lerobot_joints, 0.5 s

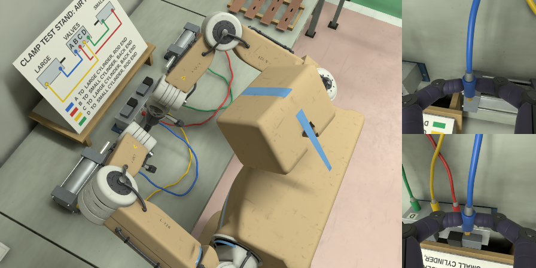R joints 122 -5 -127 95 -61 11 97, 454 -129 101, 30 -18 -94, 7 98 -17, 9, tips 0 -14 129, 0 12 129. L joints 120 0 -123 97 -49 4 105, 454 50 101, 34 -12 -93, -9 98 -16, 9, tips 0 14 129, 0 -12 130. Torso joints 490. Base. Camera -9 460 1254, 23 -46 -86, -89 -46 1
{"right_j1.pos": 122.4, "right_j2.pos": -4.7, "right_j3.pos": -127.3, "right_j4.pos": 94.6, "right_j5.pos": -61.5, "right_j6.pos": 11.3, "right_j7.pos": 97.2, "right_grip.pos": 7, "right_thumb_x.pos": 0.0, "right_thumb_y.pos": -13.7, "right_thumb_z.pos": 129.0, "right_index_x.pos": 0.0, "right_index_y.pos": 11.5, "right_index_z.pos": 129.4, "left_j1.pos": 120.3, "left_j2.pos": -0.4, "left_j3.pos": -123.0, "left_j4.pos": 97.4, "left_j5.pos": -49.5, "left_j6.pos": 3.9, "left_j7.pos": 105.0, "left_grip.pos": 7, "left_thumb_x.pos": 0.0, "left_thumb_y.pos": 13.8, "left_thumb_z.pos": 129.3, "left_index_x.pos": 0.0, "left_index_y.pos": -12.2, "left_index_z.pos": 129.5, "t1.pos": 490.1, "forward.pos": 0.0, "left.pos": 0.0, "turn_left.pos": 0.0}

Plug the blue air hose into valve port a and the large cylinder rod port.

{"right_j1.pos": 108.7, "right_j2.pos": -5.8, "right_j3.pos": -127.8, "right_j4.pos": 82.6, "right_j5.pos": -61.5, "right_j6.pos": 2.9, "right_j7.pos": 85.7, "right_grip.pos": 0, "right_thumb_x.pos": 0.0, "right_thumb_y.pos": 3.7, "right_thumb_z.pos": 118.6, "right_index_x.pos": 0.0, "right_index_y.pos": -18.2, "right_index_z.pos": 104.4, "left_j1.pos": 108.1, "left_j2.pos": 1.6, "left_j3.pos": -126.0, "left_j4.pos": 89.6, "left_j5.pos": -44.3, "left_j6.pos": -3.1, "left_j7.pos": 90.9, "left_grip.pos": 0, "left_thumb_x.pos": 0.0, "left_thumb_y.pos": -4.6, "left_thumb_z.pos": 116.7, "left_index_x.pos": 0.0, "left_index_y.pos": 15.7, "left_index_z.pos": 107.5, "t1.pos": 489.1, "forward.pos": 0.0, "left.pos": 0.1, "turn_left.pos": 0.0}
